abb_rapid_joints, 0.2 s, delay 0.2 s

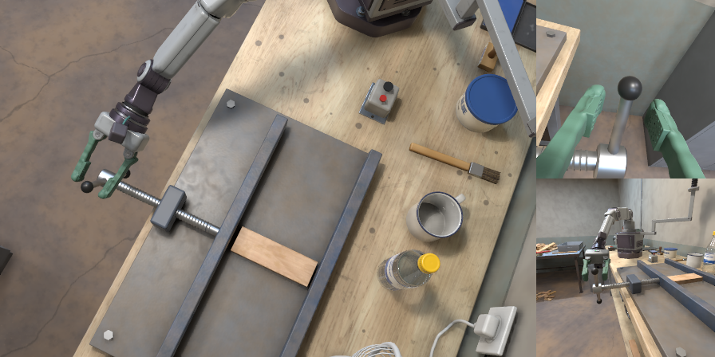R joints -15 91 40 -50 -28 36, 689 262 1001, 74 57 -35, 62 -78 4, 41. Camera 532 578 1949, -14 -22 -96, -94 34 6
MoveAbsJ [-14.7,91.2,40.2,-49.8,-28.2,35.5], vmax, fine, tool0;
g_MoveTo 41.4;

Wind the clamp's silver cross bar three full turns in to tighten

MoveAbsJ [-11.6,87.6,59.1,-42.4,-35.1,21.4], vmax, fine, tool0;
